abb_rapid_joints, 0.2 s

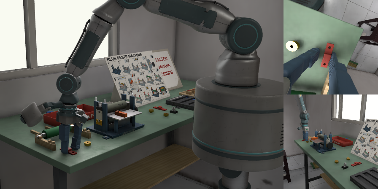R joints -39 65 86 9 25 35, 500 404 12, 1 9 -100, 6 99 9, 33. Torso joints 293. Camera -431 1232 533, 57 -79 -24, -81 -59 2
MoveAbsJ [-39.3,65.5,86.0,8.7,24.9,35.0], vmax, fine, tool0;
g_MoveTo 33.2;
Set_torso [293.0];

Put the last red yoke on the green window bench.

MoveAbsJ [-39.2,65.6,85.6,8.5,25.3,35.2], vmax, fine, tool0;
g_MoveTo 34.1;
